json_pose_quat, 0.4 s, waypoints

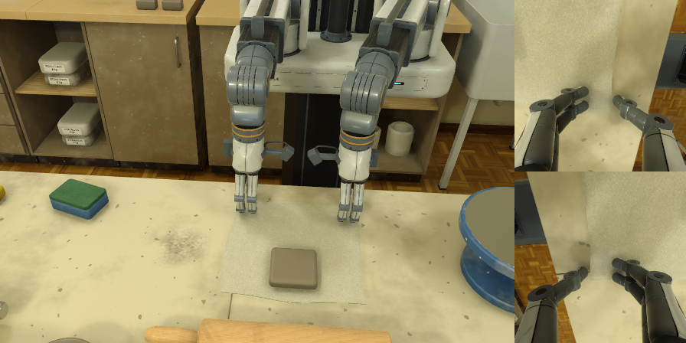R 544 -193 19, 0 0 -100, 100 -3 0, 33, tips 0 -26 145, 12 25 146, -12 25 147. L 552 -1 17, 1 0 -100, -100 2 -1, 33, tips 0 26 146, 12 -24 147, -12 -24 147. Camera 1250 -124 606, -80 -6 -59, -8 100 0
{"right": {"position": [0.544, -0.193, 0.019], "rotation": [0.000, 0.717, 0.697, 0.000], "gripper": 0.033, "thumb": [0.000, -0.026, 0.145], "index": [0.012, 0.025, 0.146], "middle": [-0.012, 0.025, 0.147]}, "left": {"position": [0.552, -0.001, 0.017], "rotation": [0.006, -0.700, 0.714, -0.002], "gripper": 0.033, "thumb": [0.000, 0.026, 0.146], "index": [0.012, -0.024, 0.147], "middle": [-0.012, -0.024, 0.147]}}

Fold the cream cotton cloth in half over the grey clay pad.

{"right": {"position": [0.545, -0.193, 0.017], "rotation": [0.001, 0.717, 0.698, 0.000], "gripper": 0.031, "thumb": [0.000, -0.023, 0.145], "index": [0.012, 0.023, 0.146], "middle": [-0.012, 0.021, 0.147]}, "left": {"position": [0.553, -0.002, 0.015], "thumb": [0.000, 0.023, 0.146], "index": [0.012, -0.023, 0.147], "middle": [-0.012, -0.023, 0.147]}}
